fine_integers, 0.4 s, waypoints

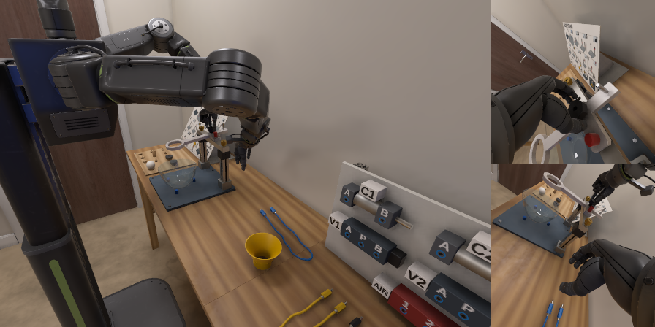R 475 -167 214, 0 0 -100, 27 96 0, 38, tips 12 14 105, 18 65 106, 4 64 106, -11 66 103, -23 67 92. L 517 146 253, 1 0 -100, -4 -100 0, 42, tips 13 -12 105, 20 -67 105, 5 -67 105, -9 -34 56, -18 -33 50. Base. Camera 59 -813 590, 50 75 -44, 83 -55 2
47492,-16749,21356,4353,31109,12,3793,1235,1391,10476,1795,6456,10588,385,6432,10574,-1065,6564,10259,-2292,6663,9176,51707,14634,25341,-31390,690,-82,4227,1282,-1180,10453,2010,-6679,10531,512,-6654,10506,-859,-3415,5559,-1773,-3312,5026,0,0,0

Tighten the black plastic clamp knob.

47464,-16680,21388,4351,31107,12,3844,1238,1316,10475,1791,6462,10586,389,6438,10571,-1061,6569,10256,-2296,6719,9182,51648,14609,25427,-31412,327,-52,3990,1284,-1436,10454,2009,-6421,10530,512,-6398,10505,-866,-3431,5511,-1827,-3320,4963,14,8,-2
